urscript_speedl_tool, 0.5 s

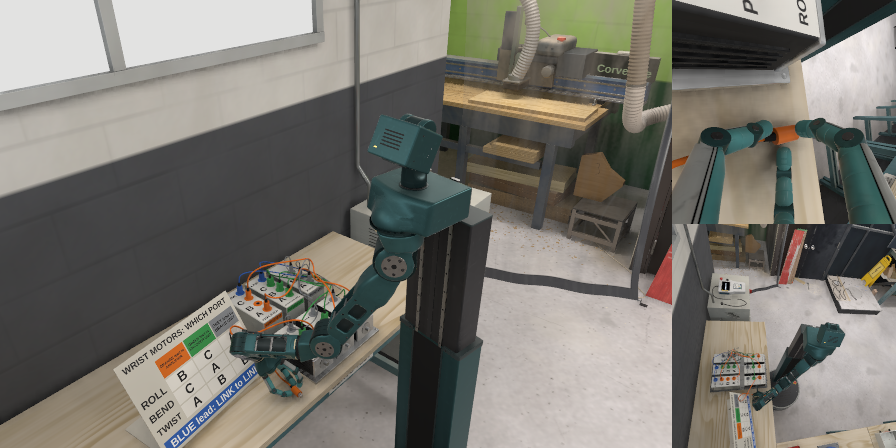R -164 1226 1178, 63 76 -16, 14 -32 -94, 30, tips 0 -24 152, 20 12 152, -20 11 152. Base. Camera 1252, -1 48 88, 100 2 0

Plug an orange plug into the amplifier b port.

speedl(in_tool([-0.003, 0.000, -0.001, -0.22, 0.15, 0.24]), a=5)
rq_move(202)
set_thumb([0.000, -0.002, 0.003])
set_index([0.005, 0.002, 0.003])
set_middle([-0.007, 0.002, 0.003])
set_base([0.000, 0.000, 0.000])
